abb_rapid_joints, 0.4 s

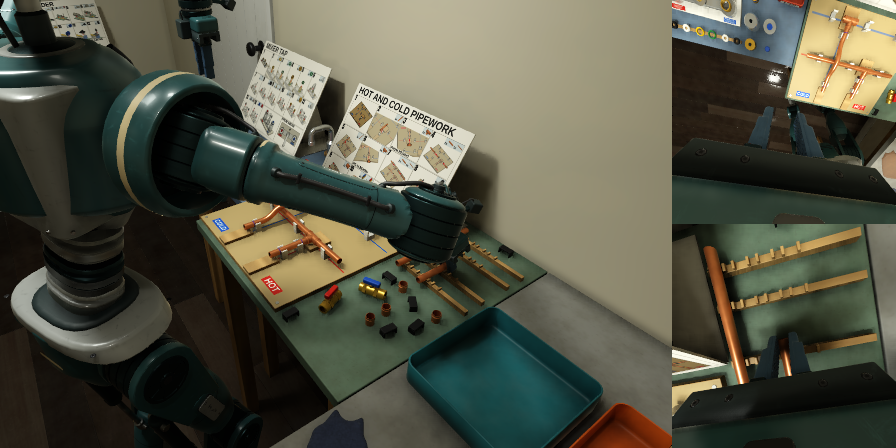R joints 54 67 -81 86 58 -51 54, 497 -461 25, 34 -15 -93, -40 -92 0, 15. L joints 130 34 -117 99 -58 84 32, 444 151 363, 0 0 -100, -40 -92 0, 30. Torso joints 472. Base. Camera -301 -658 683, 70 43 -58, 53 -85 1
T_ROB_R: MoveAbsJ [54.1,66.8,-80.7,85.5,57.9,-50.9,54.2], vmax, fine, tool0;
T_ROB_R: g_MoveTo 14.7;
T_ROB_L: MoveAbsJ [130.3,34.0,-116.9,99.1,-58.2,83.8,31.9], vmax, fine, tool0;
T_ROB_L: g_MoveTo 30.3;
Set_torso [471.6];
Set_base [0.0,0.0,0.0];

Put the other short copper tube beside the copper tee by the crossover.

T_ROB_R: MoveAbsJ [54.3,67.0,-80.5,85.9,58.0,-51.3,54.1], vmax, fine, tool0;
T_ROB_R: g_MoveTo 0.0;
